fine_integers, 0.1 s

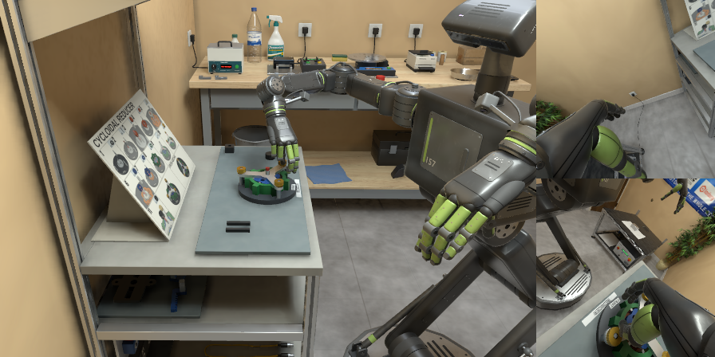R 351 -340 89, -1 0 -100, 2 100 0, 38, tips 10 31 121, 23 84 126, 7 84 125, -10 40 66, -22 40 59. L 350 308 260, -1 -1 -100, -100 -1 1, 96, tips 15 12 123, 21 -106 124, 4 -106 125, -13 -107 122, -28 -104 102. Base. Camera 782 690 618, -30 -83 -46, -94 34 1
35075,-34046,8855,-283,-31313,-50,3773,972,3147,12087,2346,8408,12585,662,8432,12501,-971,4009,6603,-2172,3951,5928,35043,30837,25981,22265,-22048,-10,9600,1507,1199,12309,2109,-10566,12424,398,-10619,12530,-1254,-10691,12154,-2814,-10437,10222,0,0,0

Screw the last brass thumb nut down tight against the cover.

34458,-36189,8822,-343,-31314,80,7329,827,-528,12191,2353,8467,12573,659,8436,12497,-975,4009,6615,-2158,3951,5933,35062,30725,26016,22284,-22073,-21,9600,1507,1199,12309,2109,-10565,12424,397,-10618,12530,-1254,-10690,12154,-2814,-10437,10222,0,0,0
